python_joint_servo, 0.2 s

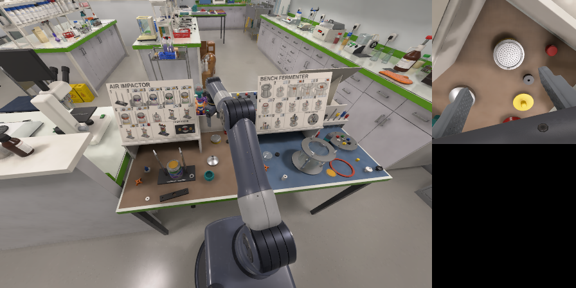R joints -8 63 32 0 84 -43, 698 85 184, -1 0 -100, 77 -64 0, 86. Torso joints 528. Base. Head -6 49. Camera 20 145 751, 65 -7 -76, -11 -99 0
arm.servo_j([-0.132, 1.108, 0.565, 0.000, 1.474, -0.742])
arm.gripper.move(0.086)
torso.move(0.528)
base.move(0.000, 0.000, 0.000)
head.move(-0.106, 0.855)

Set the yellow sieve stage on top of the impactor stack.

arm.servo_j([-0.131, 1.160, 0.620, -0.002, 1.362, -0.742])
